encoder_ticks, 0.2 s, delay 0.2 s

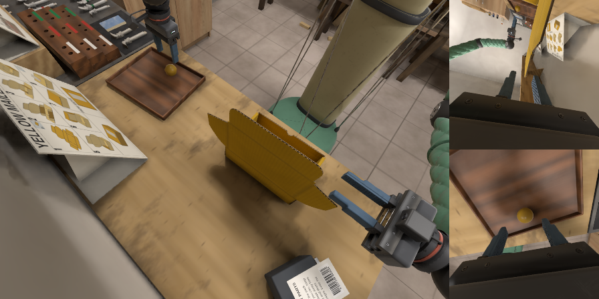R joints 52 56 -76 100 66 -76 37, 718 -359 94, 0 0 -100, 12 -99 0, 72. L joints 17 19 9 87 106 -93 111, 766 308 266, 13 -99 0, 99 13 -8, 34. Torso joints 889. Base. Camera 1007 244 612, -33 -32 -89, -76 65 5
2640,2682,1188,3181,2798,1184,2470,72,2240,2261,2152,3043,3257,995,3315,34,889,0,0,2048

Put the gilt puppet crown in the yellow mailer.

2604,2653,1166,3123,2768,1242,2459,72,2239,2261,2152,3042,3257,994,3313,34,890,0,0,2048
